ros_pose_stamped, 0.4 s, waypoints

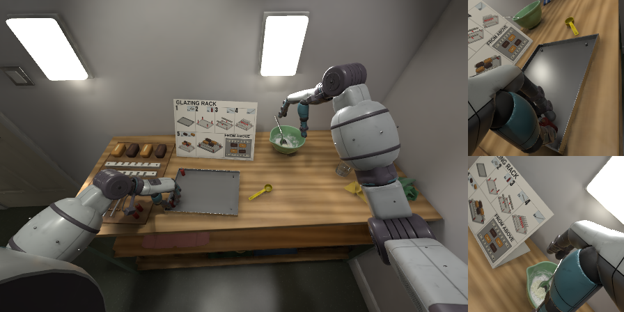R 740 -122 282, 0 0 -100, 82 57 0, 119, tips 21 -14 152, 30 130 154, 6 130 155. L 433 336 45, -1 -4 -100, -78 63 -2, 7, tips 22 -43 153, 34 -70 154, 9 -71 154. Base. Camera 110 13 726, 67 12 -73, 17 -99 0
right_pose: {position: {x: 0.7404, y: -0.1215, z: 0.2822}, orientation: {x: 0.462, y: 0.887, z: 0.003, w: 0.000}}
right_gripper: {position: 0.1190}
right_thumb: {thumb_x: 0.0213, thumb_y: -0.0135, thumb_z: 0.1519}
right_index: {index_x: 0.0299, index_y: 0.1296, index_z: 0.1536}
right_middle: {middle_x: 0.0058, middle_y: 0.1303, middle_z: 0.1545}
left_pose: {position: {x: 0.4325, y: 0.3356, z: 0.0453}, orientation: {x: 0.429, y: -0.903, z: 0.019, w: 0.012}}
left_gripper: {position: 0.0074}
left_thumb: {thumb_x: 0.0220, thumb_y: -0.0426, thumb_z: 0.1529}
left_index: {index_x: 0.0338, index_y: -0.0703, index_z: 0.1542}
left_middle: {middle_x: 0.0088, middle_y: -0.0705, middle_z: 0.1538}
base: {forward: 0.0000, left: 0.0000, turn_left: 0.000}

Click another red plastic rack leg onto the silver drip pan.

right_pose: {position: {x: 0.7404, y: -0.1213, z: 0.2814}, orientation: {x: 0.462, y: 0.887, z: 0.002, w: 0.000}}
right_thumb: {thumb_x: 0.0213, thumb_y: -0.0134, thumb_z: 0.1520}
right_index: {index_x: 0.0300, index_y: 0.1295, index_z: 0.1536}
right_middle: {middle_x: 0.0057, middle_y: 0.1302, middle_z: 0.1545}
left_pose: {position: {x: 0.4329, y: 0.3356, z: 0.0429}, orientation: {x: 0.429, y: -0.903, z: 0.019, w: 0.013}}
left_gripper: {position: 0.0112}
left_thumb: {thumb_x: 0.0221, thumb_y: -0.0400, thumb_z: 0.1532}
left_index: {index_x: 0.0338, index_y: -0.0724, index_z: 0.1542}
left_middle: {middle_x: 0.0090, middle_y: -0.0728, middle_z: 0.1538}
base: {forward: 0.0001, left: -0.0001, turn_left: 0.000}
